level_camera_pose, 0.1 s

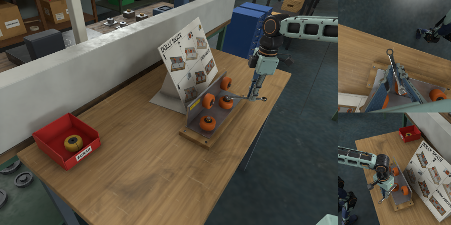R 361 520 737, 0 100 0, -5 0 -100, 12. Camera 615, 3 65 76, 100 -5 0
R590630434500600500495500400012

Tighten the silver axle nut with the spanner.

R590630435500600500499500400000
